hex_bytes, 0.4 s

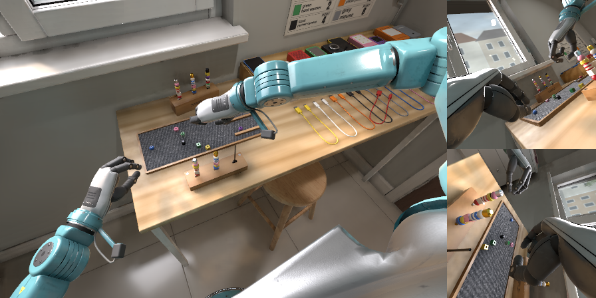R -35 419 402, -13 88 46, -99 -9 -11, 9, tips 18 30 106, 18 64 108, 7 44 74. L -223 468 280, 32 59 75, 0 79 -62, 2, tips 15 -38 124, 21 -55 125, 4 -56 125. Base. Camera 523, 0 80 60, 100 0 0

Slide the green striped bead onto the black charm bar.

7899E996389FB14805E6F800800800800800800800800800800800800800800800F9B800800800800800800800800800800800800
